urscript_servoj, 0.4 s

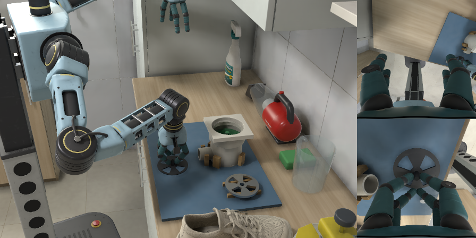R joints -34 60 25 127 -108 88 37, 328 -353 37, 6 20 -98, -96 27 0, 10, tips 19 -13 131, 19 14 131, -19 7 131, -19 -7 131. L joints 109 1 -77 58 -80 111 -29, 493 -22 346, 0 0 -100, 0 -100 0, 112, tips 19 66 131, 19 -66 131, -19 -66 131, -19 66 131. Torso joints 753. Camera -80 -1257 790, 37 77 -53, 90 -43 0
servoj([-0.5988, 1.0452, 0.4360, 2.2204, -1.8847, 1.5285, 0.6443]) # right
rq_move(232) # right
set_thumb([0.019, -0.013, 0.131]) # right
set_index([0.019, 0.014, 0.131]) # right
set_middle([-0.019, 0.007, 0.131]) # right
set_ring([-0.019, -0.007, 0.131]) # right
servoj([1.8992, 0.0146, -1.3465, 1.0058, -1.4028, 1.9332, -0.5115]) # left
rq_move(0) # left
set_thumb([0.019, 0.066, 0.131]) # left
set_index([0.019, -0.066, 0.131]) # left
set_middle([-0.019, -0.066, 0.131]) # left
set_ring([-0.019, 0.066, 0.131]) # left
set_torso([0.753])

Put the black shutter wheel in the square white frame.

rq_move(255) # right
set_thumb([0.019, -0.001, 0.126]) # right
set_index([0.019, -0.005, 0.123]) # right
set_middle([-0.019, -0.007, 0.123]) # right
set_ring([-0.019, 0.008, 0.123]) # right
